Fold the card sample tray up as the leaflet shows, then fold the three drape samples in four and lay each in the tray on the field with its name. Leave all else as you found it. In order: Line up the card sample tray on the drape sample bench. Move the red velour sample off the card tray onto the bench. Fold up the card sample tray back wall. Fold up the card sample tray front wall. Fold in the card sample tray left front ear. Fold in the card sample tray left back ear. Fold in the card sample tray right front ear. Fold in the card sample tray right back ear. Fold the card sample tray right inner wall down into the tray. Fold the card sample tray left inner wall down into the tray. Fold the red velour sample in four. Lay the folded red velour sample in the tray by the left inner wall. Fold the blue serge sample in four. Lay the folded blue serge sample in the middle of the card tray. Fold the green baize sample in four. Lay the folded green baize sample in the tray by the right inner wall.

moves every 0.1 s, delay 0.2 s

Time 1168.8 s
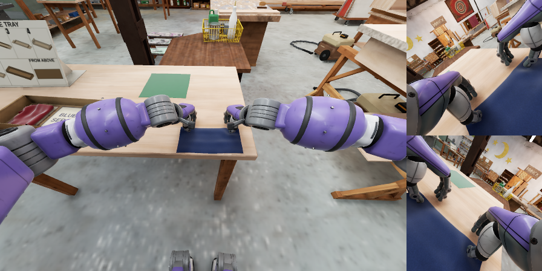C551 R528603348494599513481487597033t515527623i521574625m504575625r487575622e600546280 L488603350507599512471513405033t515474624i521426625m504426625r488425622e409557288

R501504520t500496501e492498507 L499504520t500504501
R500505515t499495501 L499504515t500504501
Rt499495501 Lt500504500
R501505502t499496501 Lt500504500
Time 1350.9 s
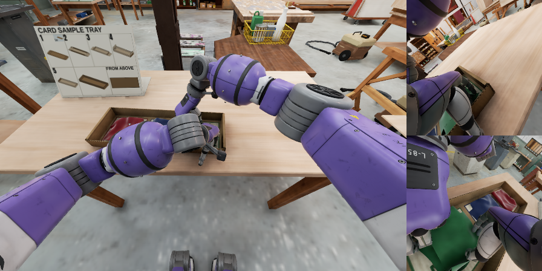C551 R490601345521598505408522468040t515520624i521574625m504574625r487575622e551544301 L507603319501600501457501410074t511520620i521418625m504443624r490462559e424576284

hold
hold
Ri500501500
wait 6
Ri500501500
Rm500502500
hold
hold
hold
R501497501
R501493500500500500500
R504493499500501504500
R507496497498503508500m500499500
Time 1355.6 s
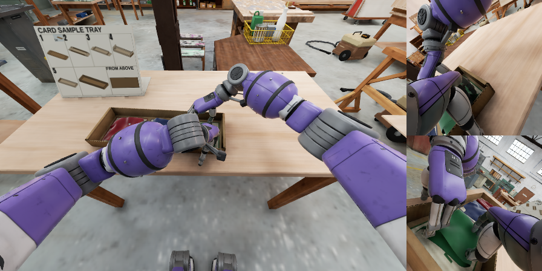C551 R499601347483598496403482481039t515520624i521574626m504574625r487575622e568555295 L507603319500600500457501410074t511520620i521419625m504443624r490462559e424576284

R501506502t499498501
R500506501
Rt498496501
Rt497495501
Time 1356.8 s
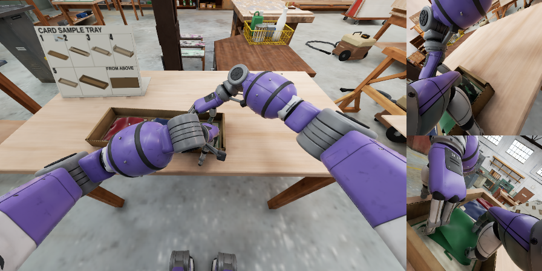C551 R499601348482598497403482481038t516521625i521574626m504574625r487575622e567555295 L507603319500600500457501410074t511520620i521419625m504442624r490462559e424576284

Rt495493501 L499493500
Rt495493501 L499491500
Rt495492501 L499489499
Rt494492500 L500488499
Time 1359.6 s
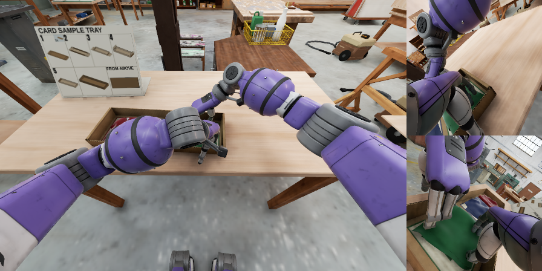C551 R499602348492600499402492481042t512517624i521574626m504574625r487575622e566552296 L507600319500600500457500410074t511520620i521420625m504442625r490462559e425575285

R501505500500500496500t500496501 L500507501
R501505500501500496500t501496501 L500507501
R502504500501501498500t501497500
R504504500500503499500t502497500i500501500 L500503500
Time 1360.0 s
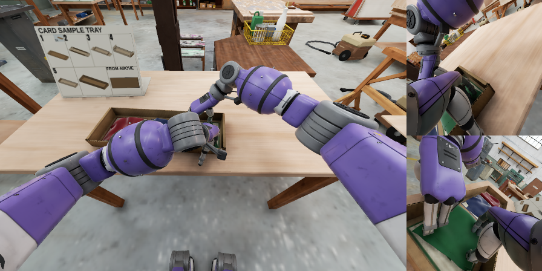C551 R499602348498600500402498481042t512517625i521574626m504574625r487575622e565551297 L507603319500600500457500410074t511520620i521420625m504442625r490462559e425576284

R505504501499504500500
R504504501499503500500t503498500
R504504501500503500500i500500499
R504504501500504500500t503498500
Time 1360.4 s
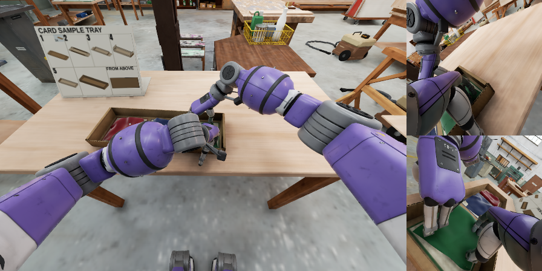C551 R500602348498600500401498485042t513518624i521575626m504574625r487575622e567551297 L507603319500600500457500410073t511520620i521420625m504442625r490462559e425577284

R505504501500504500500i500499500
R505504501500504500500
R505504501500503500500t502498501
R504504501499503500500
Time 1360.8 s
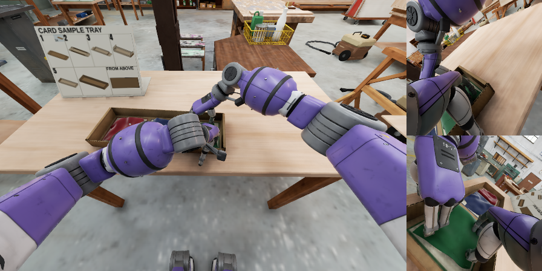C551 R501602348498600500401498489041t515519624i521575625m504574625r487575622e569551296 L507603319500600500457501410073t511520620i521420625m504442625r490462559e425577284

R503504500
hold
R502505500500501500500i499499500
hold
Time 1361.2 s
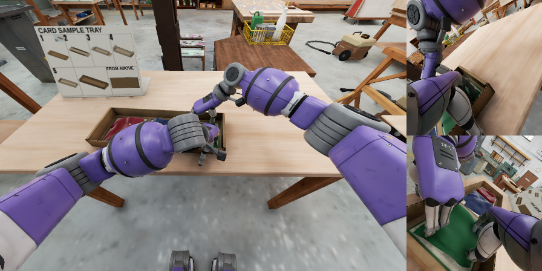C551 R501602348498600500400498492039t515520624i521575625m504574625r487575622e570552295 L507603319500600500457501410073t511520620i521420625m504442624r490462559e425577284

hold
R502500499 L500498500
R502495499 L500494499
R501491500t501496500i501500500 L500491499
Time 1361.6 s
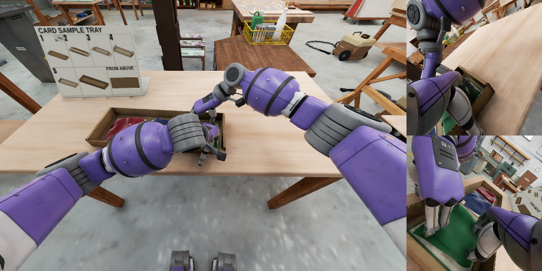C551 R502602348498600500400498493040t515519625i520574625m504574625r487575622e571552295 L507603319500600500457500410074t511520620i521420625m504442625r490462559e425576284

R499488500500500500500t500500499 L500488499
R499481500t499502500 L499481499
R501474501t499503500e504485504 L499475499
R501470501e504482504 L499472497e504488512
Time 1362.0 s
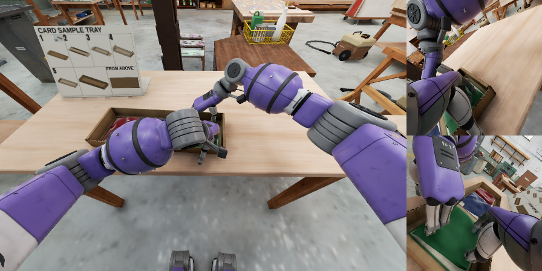C551 R502597348498600500400498493042t516517624i521574625m504574625r487575622e571549296 L507597319500600500457500410074t511520620i521420625m504442625r490462559e425575285

R500472500 L499474497e504487512
R500483500 L499484498
L500494499
hold
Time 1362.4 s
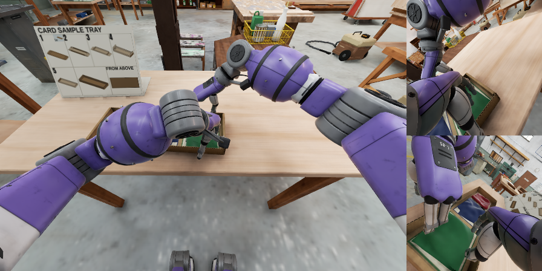C551 R502586348498600500400498493040t515519625i521574625m504574625r487575622e573543297 L506587318500600500457500409074t511520620i521420625m504442625r490462559e427570290

R500500500
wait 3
L500500499
hold
hold
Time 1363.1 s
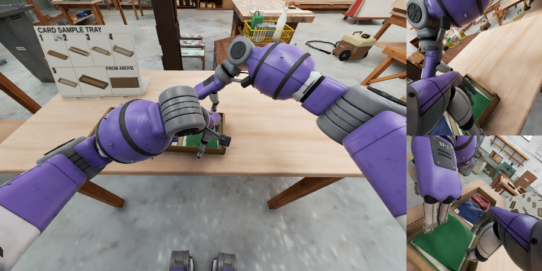C551 R502586348498600500400498493040t515519625i521574625m504574625r487575622e573543297 L506587317500600500457500410074t511520620i521420625m504442625r490462559e427570290

hold
R509496497500505501500t500495500i500506500m500505500r500505500 L482496504502499499500t504477504i500490500m500468500r499497536
R519491493500510502500t500489500i500511500m500511500r500511500 L465492507504498498500t504483505i500484501m500467501r498456562
R525488491501513503500t500484500i500516500m500515500r500514500 L456490508505498498500t503491503m500466499r498441555
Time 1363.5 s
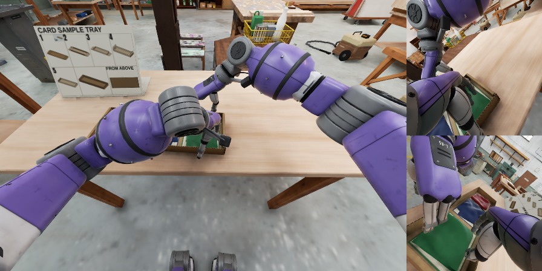C551 R503585348498600500400498495042t515518625i521575625m504576625r487576622e574543296 L504587318501600501458501409074t512515621i521417625m504434626r490465567e425570289

R524489490501512503500t500483500i500517500m500517500r500517500 L458490508505498498500i500490500
R526490491500512503500t500485500i500514500m500514500r500514499 L457489510506498498500m500492499r499477502
R524490491500512503500r500510499 L458489511506498498500r500489500
R524489491500513503500 L458490510505498498500r500493500e460480473
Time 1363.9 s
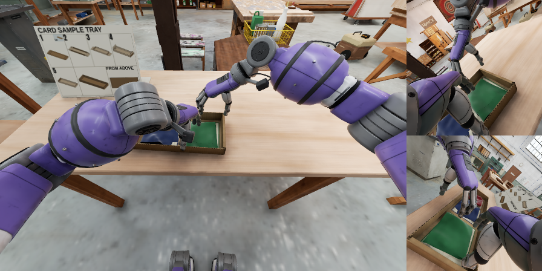C551 R512581345495600502401494511078t515501625i521594626m504593626r487593622e586543291 L489583321503600507460508409089t515505624i521402626m504402625r488409622e411568283

R524489491500513503500 L458491509505498498500e462478470
R524490491500512503500m500501500 L458490509505498498500e465477467
R525490491500512503500 L456489509505497498500e466473464
R525489491500512503500 L456489509505497498500
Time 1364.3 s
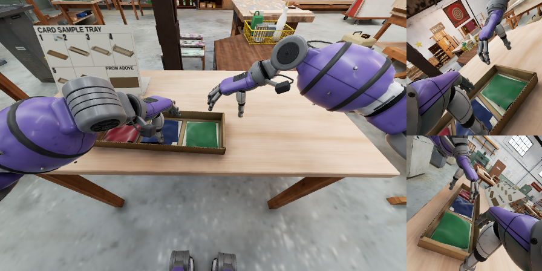C551 R523576340490599504405489531090t515494625i521599626m504599626r487600621e601542280 L469578326506599516463517409090t515506624i521400626m504401625r488400622e391558268

R525490491500512503500 L456490509505497498500
R524493492501512502500 L454492506504497499500
R524496493502512502500e520493474 L451495502503496499500
R524498492502511503500e519493473 L450498500502496499500
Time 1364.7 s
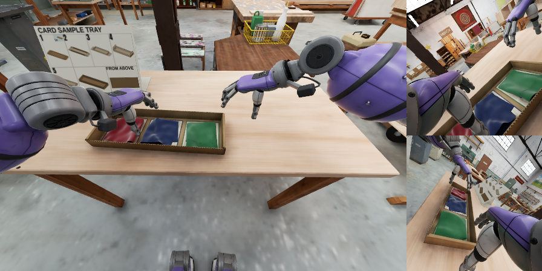C551 R533572337487599507413485547090t515494625i521599626m504599626r487600621e610540270 L451574330508597523468524409090t515506624i521400626m504401625r488400622e379544252

R525499492503511503500 L449498500502495500500
R524500492502511502500 L451499500501495500500
R524498493502512502500 L450498500501495500500
R523498493502511502500 L450498500502496499500e505461477
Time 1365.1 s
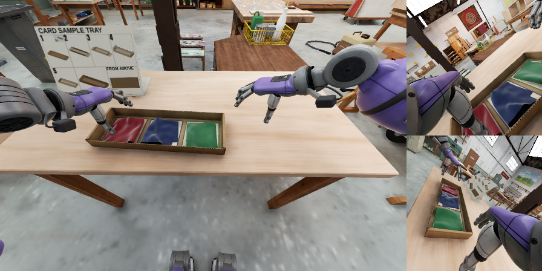C551 R543572334485598513422480560090t515494625i521599626m504599626r487600621e617538259 L430573330507596526474527407090t515506624i521400626m504401625r488400622e374521237

R523498493503511503500 L449497499502496499500e506467480
R523499492503511503500 L451496499502495500500e507471486
R524499492503512503500 L451496499502495500500e508470492
R524501491502512502500 L452499499501495500500e511470500
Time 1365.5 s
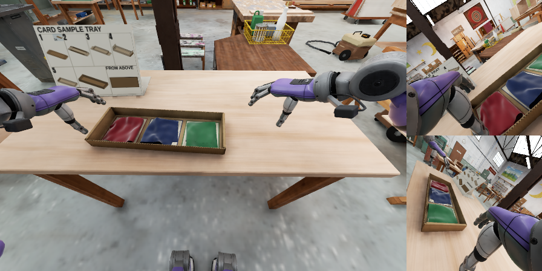C551 R553571331484597520434475571090t515494625i521599626m504599626r487600621e622535247 L409572331506595529480530407090t515506624i521400626m504401625r488400622e376505229

R524498492502511502500 L451499500502495500500e514466509
R524499491502511502500 L451499501502495500500e516465519
R523499492503511503500 L451498502502495500500e515472523
R522499493503511503500 L452498502501496500500e510484521
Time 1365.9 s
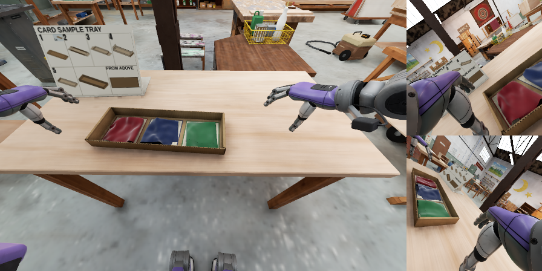C551 R563570327485596525448470580090t515494625i521599626m504599626r487600621e625531235 L389571331505595532487532406090t515506624i521400626m504401625r488400622e382491233

R521499493502511502500 L452499501501496500500e506493518
R514498496501507501500 L469498500501497500500e502497510
L488500500e500500503
Le500501499
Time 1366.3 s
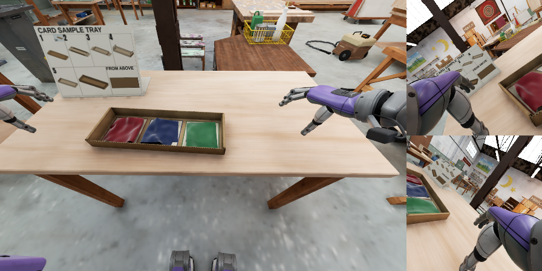C551 R571570325486594531460466585090t515494625i521599626m504599626r487600621e626527226 L372570331503594533491534406090t515506624i521400626m504401625r488400622e385487240

hold
hold
hold
hold
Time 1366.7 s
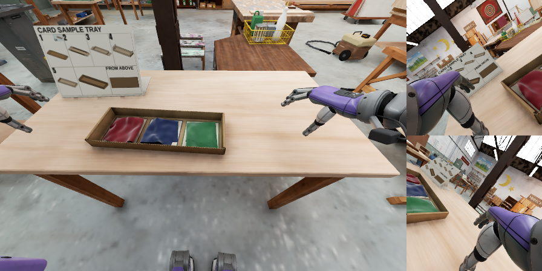C551 R571570325486594531460466585090t515494625i521599626m504599626r487600621e626527226 L371570331503594534492534406090t515506624i521400626m504401625r488400622e385486240

hold
hold
hold
hold
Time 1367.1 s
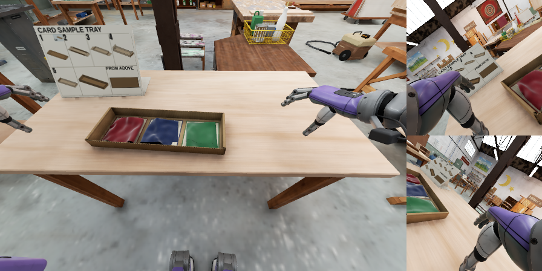C551 R571570325486594531460466585090t515494625i521599626m504599626r487600621e626527226 L371570331503594534492534406090t515506624i521400626m504401625r488400622e385487240

hold
hold
hold
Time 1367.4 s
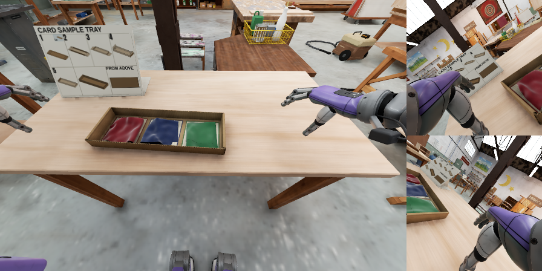C551 R571570325486594531460466585090t515494625i521599626m504599626r487600621e626527226 L371570331503594534492534406090t515506624i521400626m504401625r488400622e385487240

hold
hold
hold
hold
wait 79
done
